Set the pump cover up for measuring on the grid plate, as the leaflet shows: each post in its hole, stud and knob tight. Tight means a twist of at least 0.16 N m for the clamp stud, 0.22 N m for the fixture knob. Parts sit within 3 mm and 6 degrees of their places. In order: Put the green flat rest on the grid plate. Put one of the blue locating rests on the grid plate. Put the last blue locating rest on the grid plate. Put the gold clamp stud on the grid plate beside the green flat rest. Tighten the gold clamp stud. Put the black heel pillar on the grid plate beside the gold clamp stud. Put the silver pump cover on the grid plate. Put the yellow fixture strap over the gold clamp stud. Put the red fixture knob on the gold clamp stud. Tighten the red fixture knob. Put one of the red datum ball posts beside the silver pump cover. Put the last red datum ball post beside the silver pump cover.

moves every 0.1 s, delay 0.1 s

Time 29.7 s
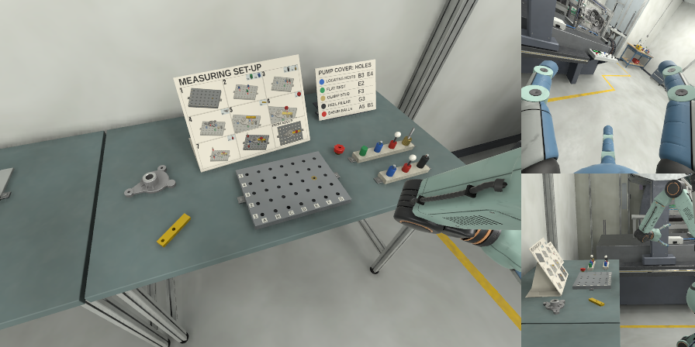C548 R625595287592509461460503408142t500418647i571541647m429541647e560521260 E517548

hold
B503500504
B511501514
B521502527
B531503540
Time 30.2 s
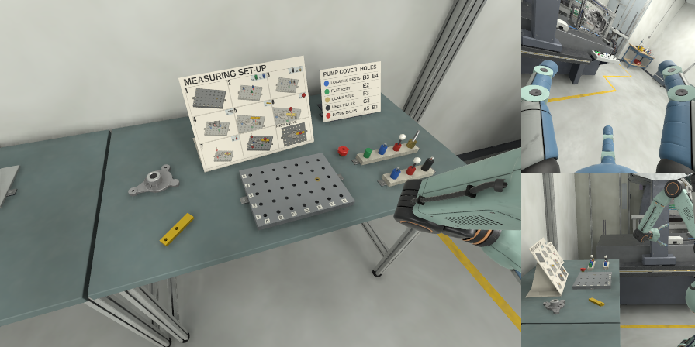C547 R625595287592509461460503408142t500418647i571541647m429541647e560521260 E517548

B540504551
B546506560
B552507567
B555508572
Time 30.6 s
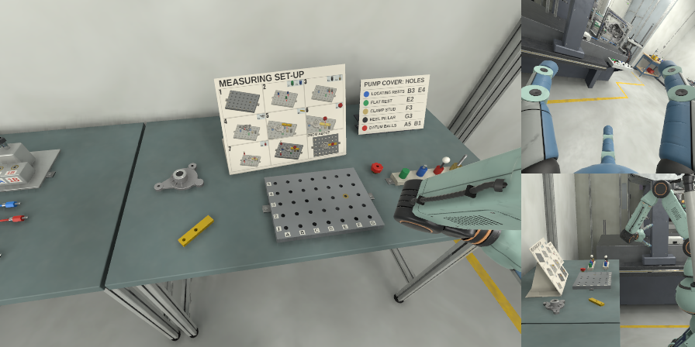C548 R625595287592509461460503408142t500418647i571541647m429541647e560521260 E517548

B556508573
B555507572
B552507569
B548506563
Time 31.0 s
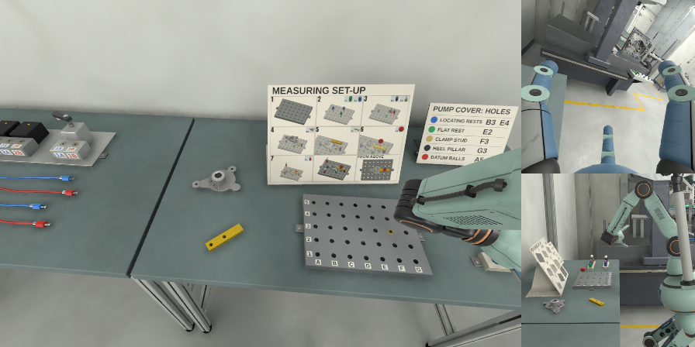C548 R625595287592509461460503408142t500418647i571541647m429541647e560521257 E517548

B542505555
B534504544
B525503532
B514501519
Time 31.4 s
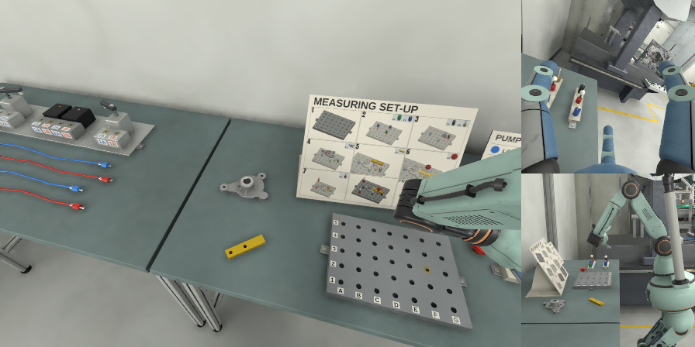C548 R625595287591509461460503408142t500418647i571541647m429541647e560521258 E517548

hold
hold
hold
hold
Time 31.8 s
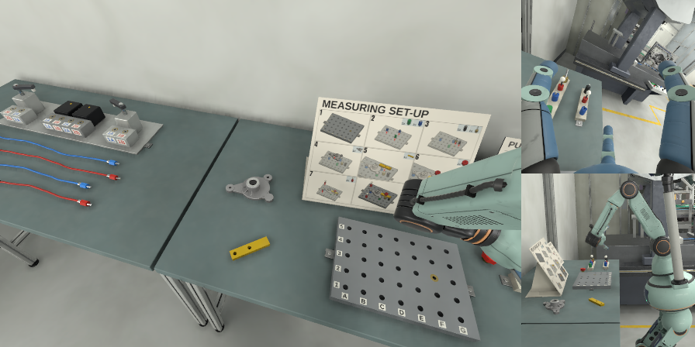C548 R625595287591509461460503408142t500418647i571541647m429541647e560521261 E517548

hold
hold
hold
E496500
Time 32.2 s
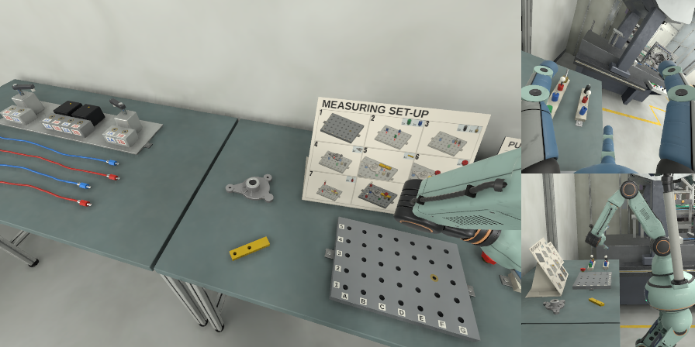C548 R625595287592509461460503408142t500418647i571541647m429541647e560521260 E517548

E476503
E445507
E414511
E396513
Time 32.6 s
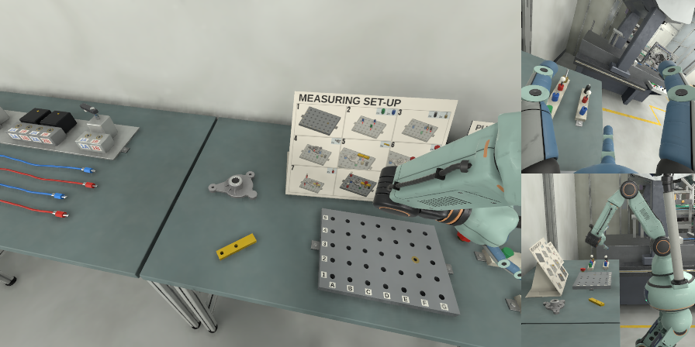C549 R616595304596509474473503404142t500418647i571541647m429541647e555520268 E509549

E396513
E415510
E447506
hold
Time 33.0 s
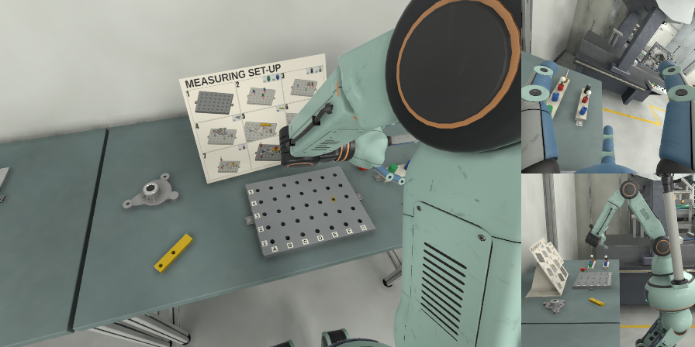C552 R575594346598509515515503401142t500418647i571541647m429541647e534519288 E485552

hold
hold
hold
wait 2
R505508495500504505500t500507500i494497500m506497500
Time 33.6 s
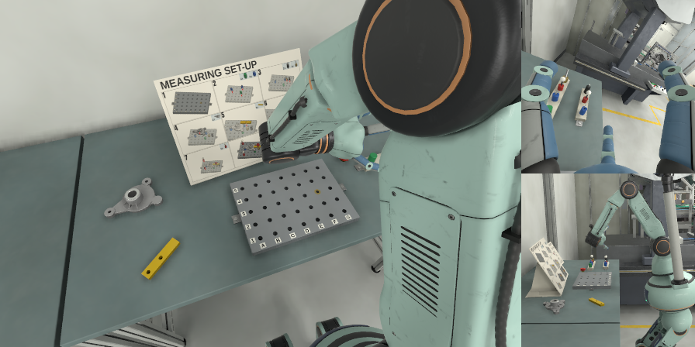C552 R569594350597509521520503402142t500418647i571541647m429541647e531519290 E482552

R511516490500508510500t500512500i490494500m510494500
R513520488501510513500t500511500i490494500m510494500
R512521488501510513500t500509499i491495499m509495499
R509520488502510513500t500506500i491495500m509495500
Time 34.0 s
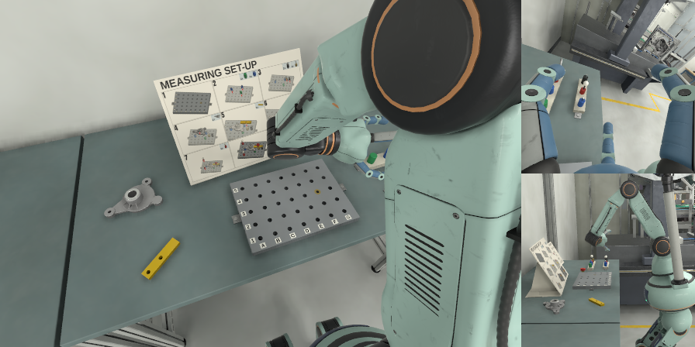C552 R573600346597521511510506401126t500429647i561535647m439535647e533519290 E482552

R507520488502510513500t500505500i490495500m510495500
R506520489503510513500t500505500i490494500m510494500
R504520490504511514500t500507500i490494500m510494500
R502518491504511514500t500508500i490494500m510494500
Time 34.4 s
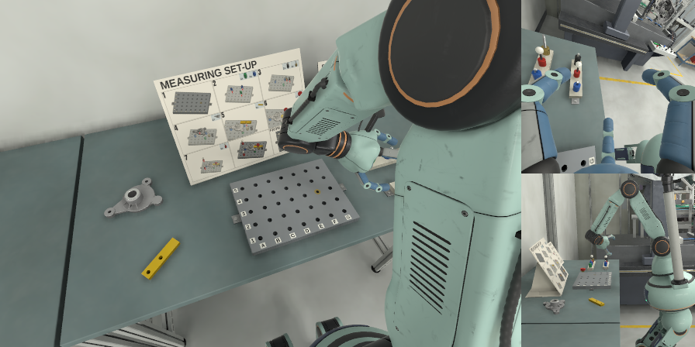C552 R576610340592539498494509401104t500436647i550529647m450529647e536518290 E482552

R500517492505511513500t500508500i490494500m510494500
R499517493506511513500t500508500i490494500m510494500
R498517494506511513500t500508500i490494500m510494500
R497516496506511513500t500509500i489494500m511494500
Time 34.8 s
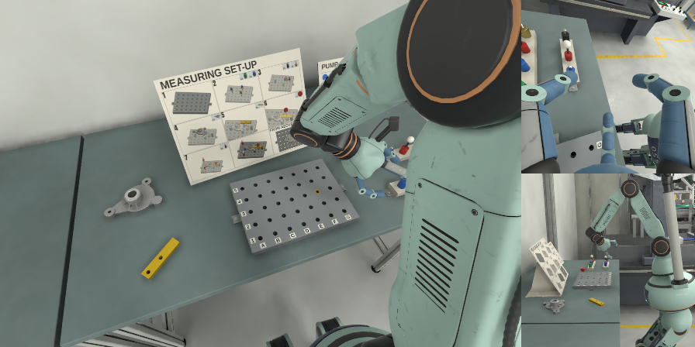C552 R576618336581557487475513404080t500446647i539522647m461522647e538517289 E482552

R497515497507511513500t500511500i489494500m511494500
R496513499507511512500t500512500i490494500m510494500
R495511501507510511500t500512500i495497500m505497500
R494511503509511511500t500512500i496498500m504498500
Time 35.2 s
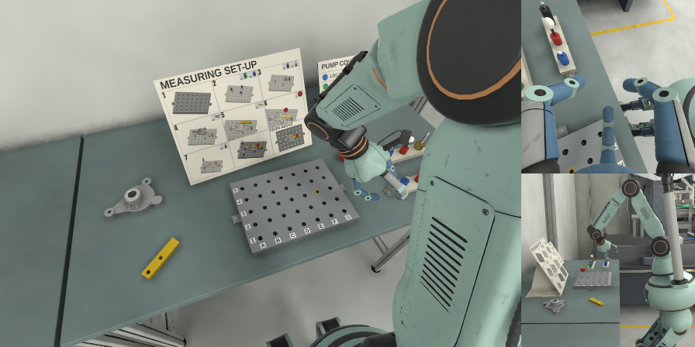C552 R574625335566572481457516411052t500459647i527515647m473515647e541516288 E482552

R494510505509512511500t500503499i498499499m502499499
R495508506509511511500t500507498i488493496m512493496
R495507507509511510500t500505500i500499500m501500500
R495506508509511509500t500503501i502501501m498501501
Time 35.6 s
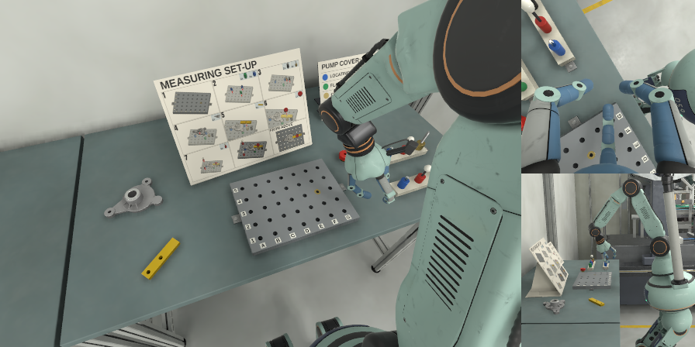C552 R571630337550585481439519423038t500468646i521512646m479512646e543516287 E482552

R496505511510511509500t500502501
R497503513511512509500
R498502514511512509500
R499501515510512508500t500501500
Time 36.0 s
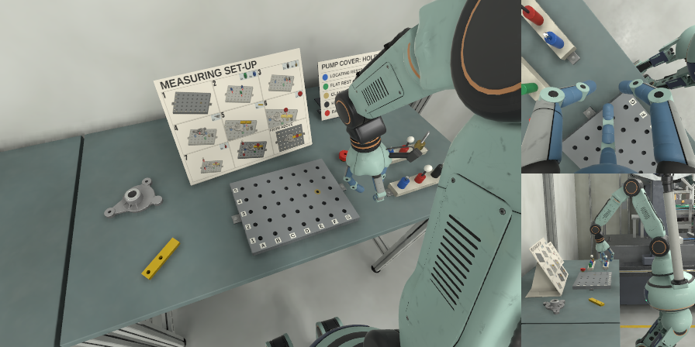C552 R569633341535593487424520438037t500473647i523513647m477513647e546515286 E482552

R500499516510512508500
R501498517511512507500
R502497518511512506500
R504496519510512506500
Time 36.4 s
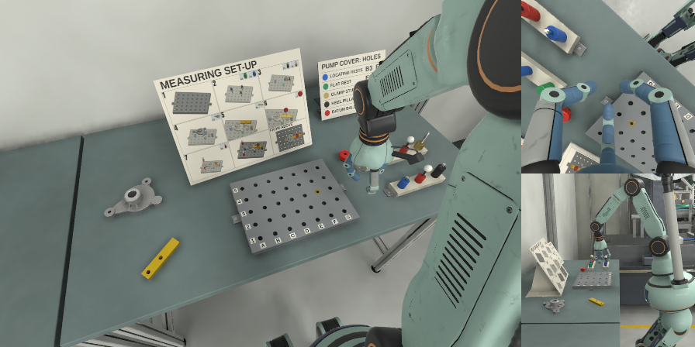C552 R568633349522598497412518456037t500474647i523513647m477513647e548515285 E482552

R506495520510512506500
R507494521511513506500
R509493521511513506500
R511492522510513506500
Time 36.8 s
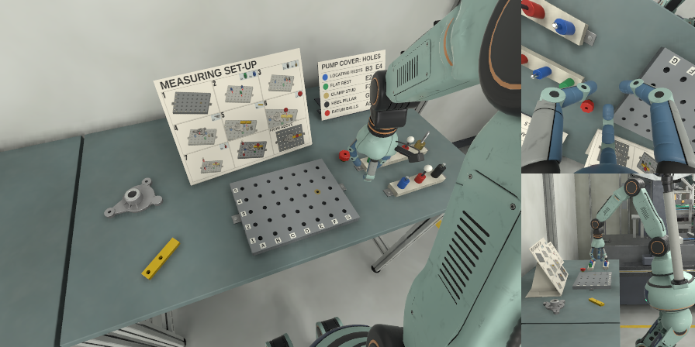C552 R570631358513599509404515476037t500474647i523513647m477513647e550515285 E482552

R512491523508513506500
R514491525507514505500
R516493526506514505500
R518496527502513506500
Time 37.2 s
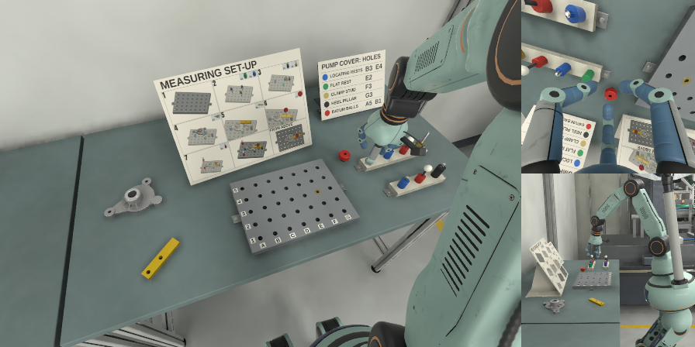C552 R575627368508598519400508498037t500474647i523513647m477513647e552516288 E482552

R517500526497512506500
R514507521491509505500
R510513513487505504500
R507516507488502503500
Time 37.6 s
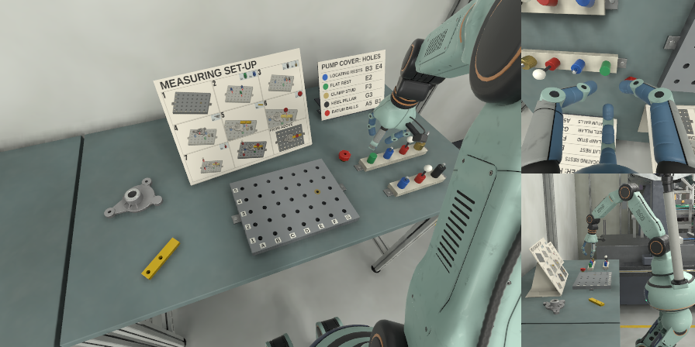C552 R582627379502599513401500516037t500474647i523513647m477513647e558523299 E482552

R504515503492501501500
R501509500496501500500
R500503500499500500500
hold
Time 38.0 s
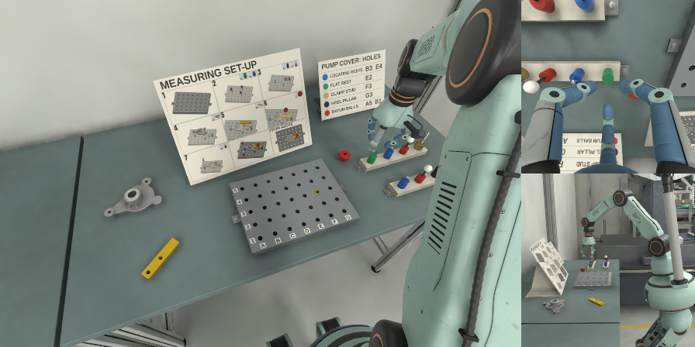C552 R584633381500600500402500519037t500474647i523513647m477513647e561530307 E482552

hold
R501509498
R501518496
R501522497
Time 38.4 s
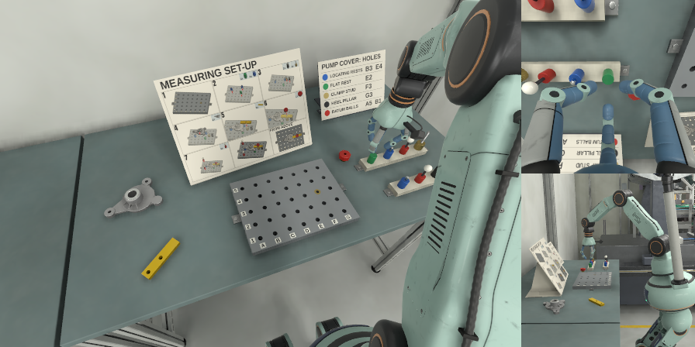C552 R584634380500600500402500518037t500474647i523513647m477513647e561530308 E482552

R501523498
R501520498
R500514499
R500507500
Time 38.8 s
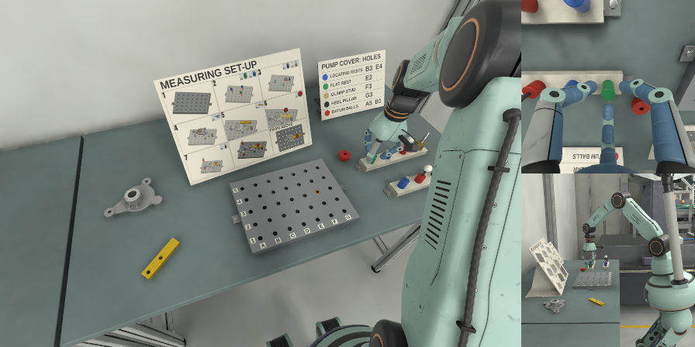C552 R585644379500600500402500518037t500474647i523513647m477513647e562533311 E482552

hold
R500500500
hold
Rt500505500i495497500m505497500
hold
Rt500505500i495497500m505497500
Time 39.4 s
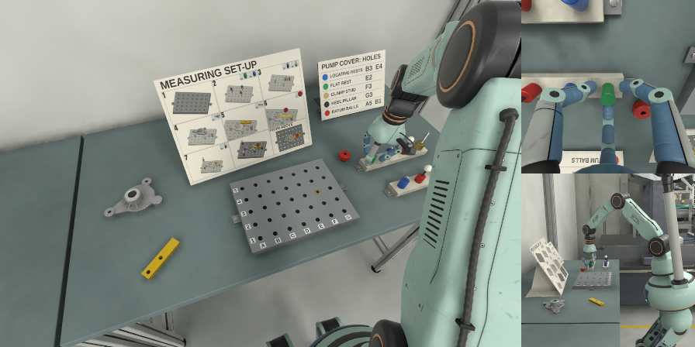C552 R585646379500600500402500518035t500474647i522513647m478513647e562534311 E482552

Rt500505500i495497500m505497500
Rt500505500i495497500m505497500
Rt500505500i495497500m505497500
Rt500505500i495497500m505497500
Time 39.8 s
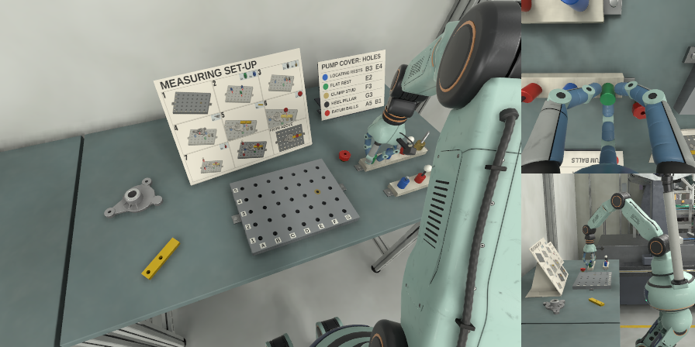C552 R585646379500600500402500518021t500481647i516509647m484509647e562534311 E482552

Rt500503499i496498498m505497498
Rt500507496i490494494m511494494
Rt500512493i484491489m516490489
R500499500t500513493i483491490m517490489
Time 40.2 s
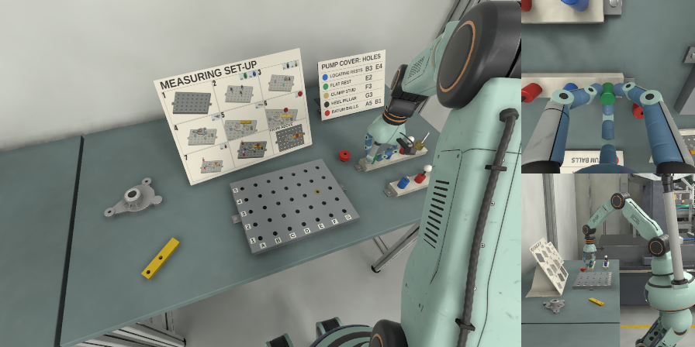C552 R585646379500600500402500518017t500483647i514508647m486508647e562534311 E482552

R500492500
R499484499
R492479493502499499500i485491491
R483478486506497499500
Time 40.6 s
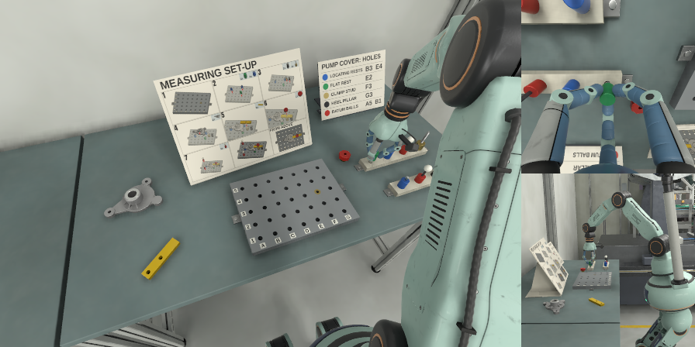C552 R584641379500600501402500518016t500483646i513508646m486508647e562532310 E482552

R472481477512495497500
R464487470518494496500
R458491465520492496500
R457493463517491497500
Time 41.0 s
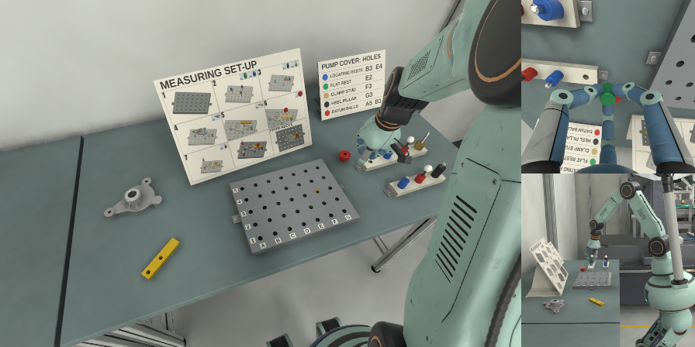C552 R571634369504597522401502510016t500483646i514507646m486508646e554519293 E482552

R457496463508491499500
R457498464498490501500
R459500469488491502500
R461501472481492502500
